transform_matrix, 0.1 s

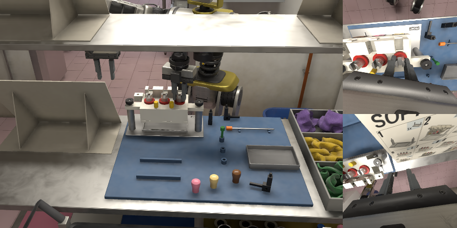R 493 -205 1111, 0 0 -100, 34 -94 0, 36. L 410 41 1034, 0 0 -100, -5 100 0, 23. Base. Camera 1380 448 1637, -77 -35 -54, -40 91 -2
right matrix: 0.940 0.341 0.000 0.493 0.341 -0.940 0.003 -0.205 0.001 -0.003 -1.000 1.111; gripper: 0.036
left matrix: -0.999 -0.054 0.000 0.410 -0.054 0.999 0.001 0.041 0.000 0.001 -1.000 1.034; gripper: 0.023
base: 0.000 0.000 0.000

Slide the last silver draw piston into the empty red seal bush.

right matrix: 0.940 0.341 0.000 0.493 0.341 -0.940 0.004 -0.205 0.001 -0.003 -1.000 1.111
left matrix: -0.999 -0.054 -0.001 0.410 -0.054 0.999 0.001 0.041 0.001 0.001 -1.000 1.032; gripper: 0.000
